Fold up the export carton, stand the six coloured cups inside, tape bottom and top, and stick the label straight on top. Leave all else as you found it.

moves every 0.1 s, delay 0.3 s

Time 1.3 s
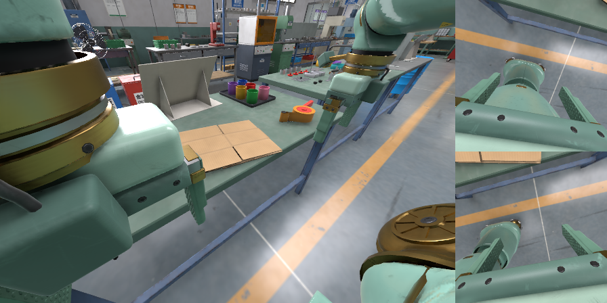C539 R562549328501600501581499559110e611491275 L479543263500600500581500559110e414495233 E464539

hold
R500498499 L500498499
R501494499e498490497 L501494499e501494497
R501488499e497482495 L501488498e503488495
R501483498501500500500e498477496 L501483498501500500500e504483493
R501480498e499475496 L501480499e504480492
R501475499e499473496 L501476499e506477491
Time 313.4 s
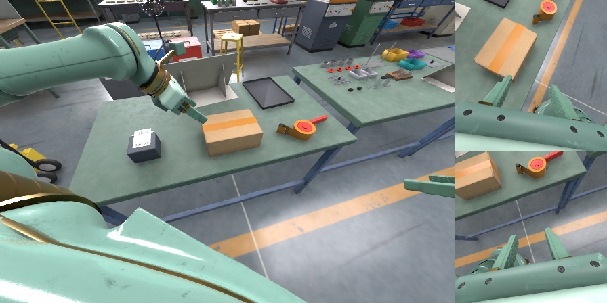C552 R598572285491581558599499516050e624574204 L478571340550582529550501413070e383535302 E525552

B477541479
B478540479
B478539479
B478539479
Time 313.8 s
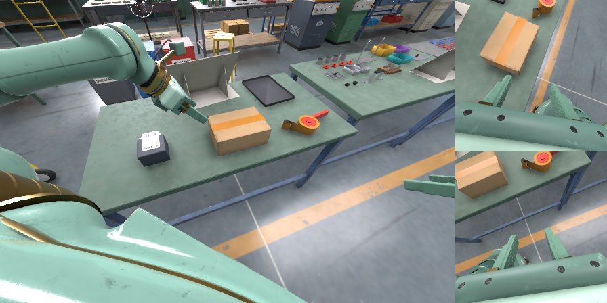C552 R598572285491581558599499516050e621574203 L478571341550582529550501413070e381535303 E525552

B479537481
B479537481
B480536481
B481534482
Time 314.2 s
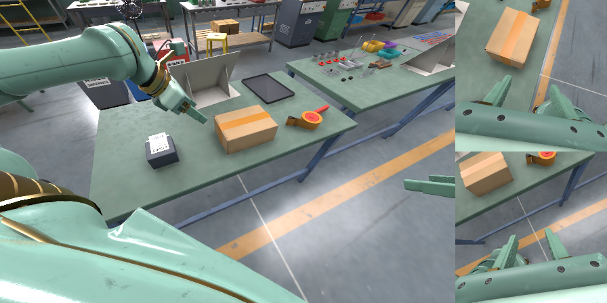C552 R598572285491581558599499516050e622574203 L478571341550582529550501413070e381535303 E525552

B481534482
B482533483
B483530484
B483529484
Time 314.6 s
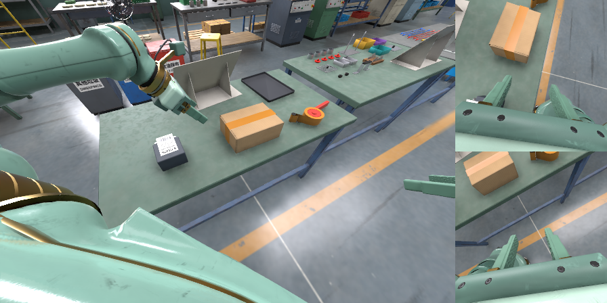C552 R598572285491581558599499516050e624574204 L478571341550582529550501413070e383535303 E525552

B484529485
B485527486
B485525487
B486524488
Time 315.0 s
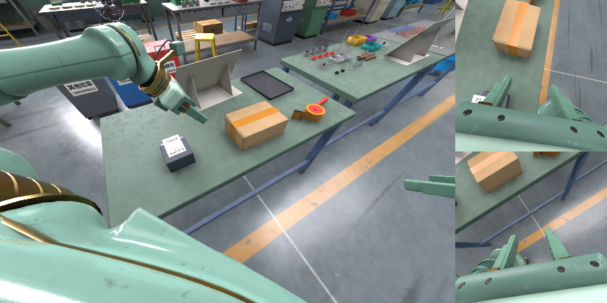C552 R598572285491581558599499516050e622574203 L478571341550582529550501413070e381535303 E525552

B487523488
B488521488
B489520489
B490519490
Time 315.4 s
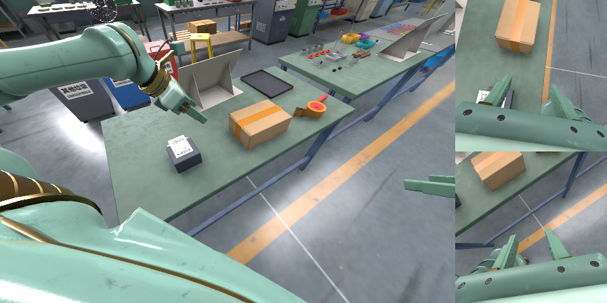C552 R598572285491581558599499516050e624574204 L478571341550582529550501413070e383535303 E525552

B491517491
B491515492
B492513493
B493512494
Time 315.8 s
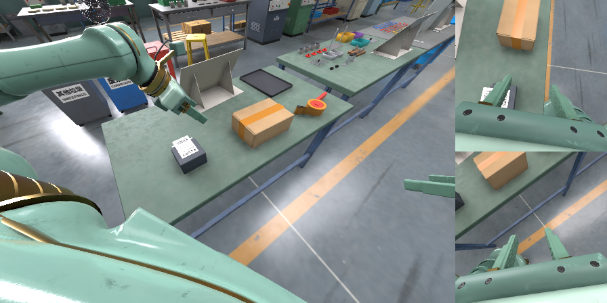C552 R598572285491581558599499516050e623574204 L478571340550582529550501413070e382535303 E525552

B494511495
B495509495
B496507496
B497505497
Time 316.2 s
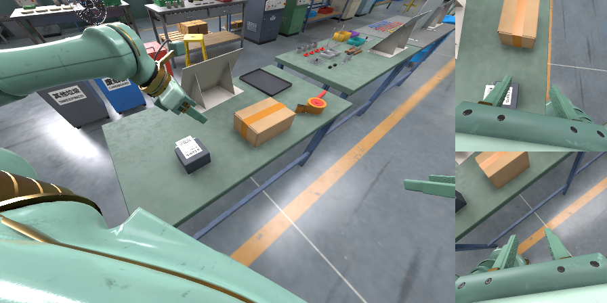C552 R598572285491581558599499516050e624574204 L478571341550582529550501413070e383535303 E525552

B497504498
hold
hold
hold
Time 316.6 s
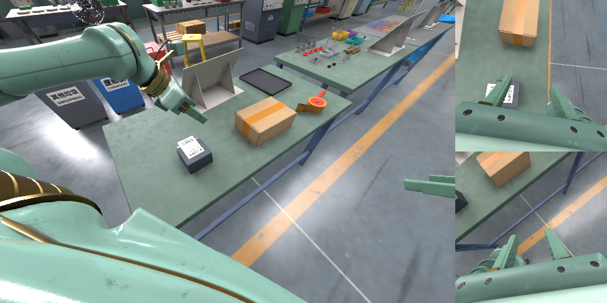C552 R598572285491581558599499516050e623574204 L478571340550582529550501413070e382535302 E525552

hold
E511500
E532500
E550500
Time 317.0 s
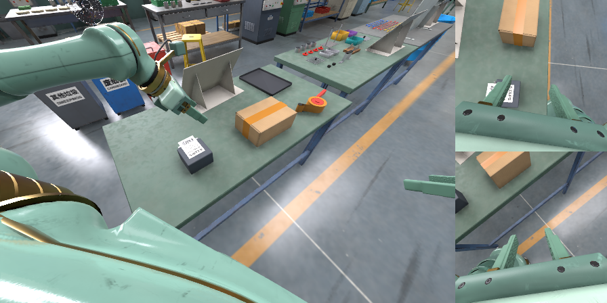C552 R598572285491581558599499516050e624574204 L478571340550582529550501413070e383535302 E525552

E551500
E534500
hold
hold
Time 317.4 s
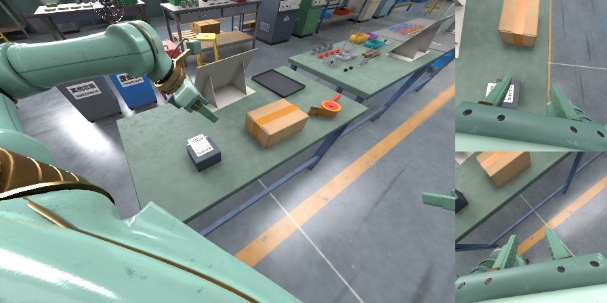C552 R603572274498581558600499506050e620574191 L490571342552582524540501408070e391535315 E532552

hold
hold
hold
hold
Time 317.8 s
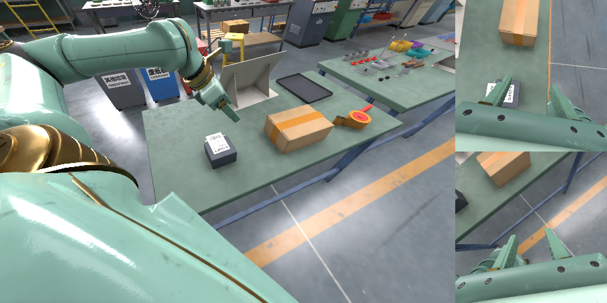C552 R607572261505581558600499494050e615574177 L504571343555582517529501404070e402535327 E538552

L494502531507491502460
L488504562514481504460
L481503570516478504460
L474501570518478504500
L468496568520478505500
L465492566521478505479
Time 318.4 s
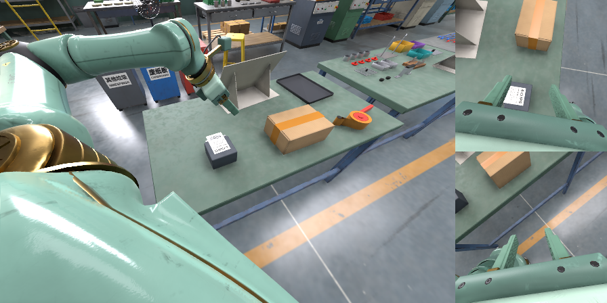C552 R607572262505581558600499494050e615574177 L501572356549581533542511410070e403535328 E538552

L462489565523479505500
L460485563525480506500
L457479559528480507500e503501503
L456474554531482508500e504501503
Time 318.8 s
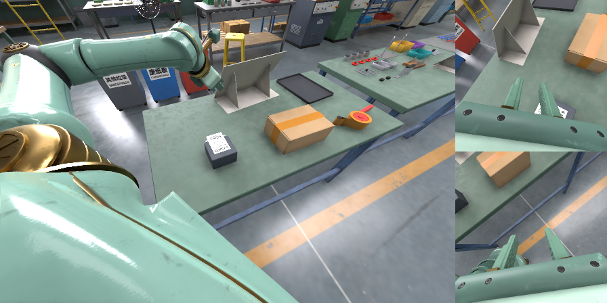C552 R607572261505581558600499494050e615574177 L486571389524567570568540439026e404537329 E538552

L457468547534485509500
L460465538536489510500
L467465527537494511500
L476466516537499513500
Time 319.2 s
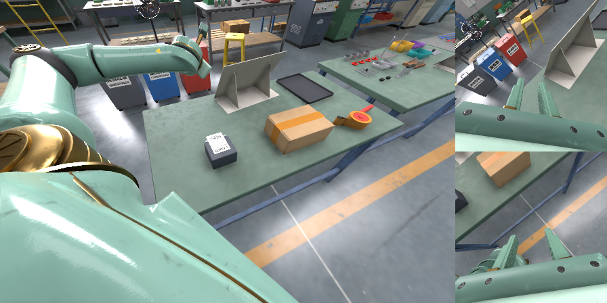C552 R607572261505581558600499494050e615574177 L468561415495532595573565482026e406538330 E538552

L489471506536504515500
L501477498534509516500
L512487489531515518500
L519497481528519521500
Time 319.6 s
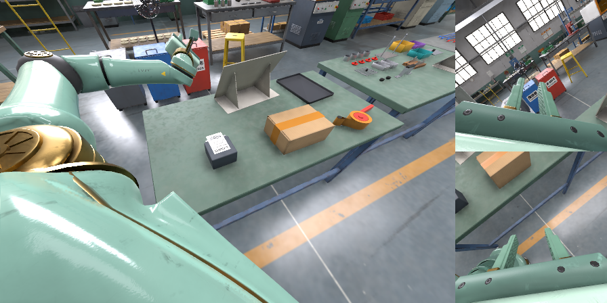C552 R607572261505581558600499494050e615574177 L455546425489476596560575526026e406541330 E538552

L526510475524522522500e503504502
L530523471520525523500
L530535467515527524500
L528548464511528526500
